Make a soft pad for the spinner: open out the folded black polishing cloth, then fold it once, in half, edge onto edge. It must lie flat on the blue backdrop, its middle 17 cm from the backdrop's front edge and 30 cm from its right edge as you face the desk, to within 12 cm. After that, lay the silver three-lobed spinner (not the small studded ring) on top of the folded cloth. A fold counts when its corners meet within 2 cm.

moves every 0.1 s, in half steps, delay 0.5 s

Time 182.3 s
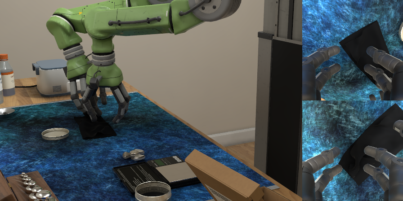C516 R454599582532594487463500407040t518472647i518528647m482528647r482472647e508517585 L468597550498599513402496518052t518535647i518467647m482466647r482534647e538520508

L519492460506466501500
L519492460506466501500
L519492460506466501500
L518494464506468501500
L512496477504480499500
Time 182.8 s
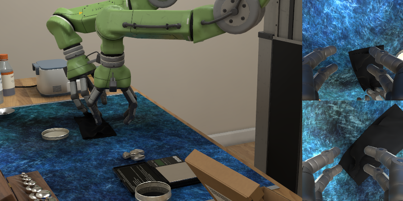C516 R454599582532594487463500407040t518472647i518528647m482528647r482472647e508517585 L473595539493598518401496486055t518536647i518464647m482464647r482536647e549525500

hold
hold
hold
R498498498500514500500t500503500i500497500m500497500r500503500
R493498497500528502500t500506500i500495500m500495500r500505500
